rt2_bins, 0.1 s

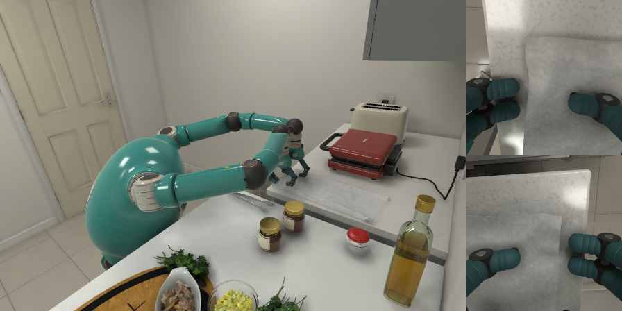R 575 -15 5, 3 -2 -100, -70 71 -3, 40, tips 0 -29 130, 12 28 131, -12 28 130. L 653 52 1, 3 -2 -100, 70 -71 4, 41, tips 0 29 129, 12 -29 130, -12 -29 130. Camera 304 -970 614, 6 90 -43, 99 -10 -7

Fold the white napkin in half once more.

0 128 128 126 128 128 128 174 128 128 128 128 128 128 128 128 128 128 128 128 128 128 128 172 128 128 128 128 128 128 128 128 128
